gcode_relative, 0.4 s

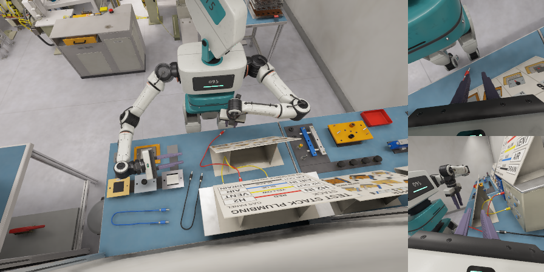R 469 -194 226, -21 95 -22, 86 7 -50, 28. L 254 98 131, -21 8 -98, 27 96 2, 34. Base. Camera 795 -100 1060, -46 3 -89, 9 100 -1

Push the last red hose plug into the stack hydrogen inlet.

T2 G91 G1 X-6.3 Y-23.5 Z-27.5 A0.2 B1.4 C-16.9 S34.4
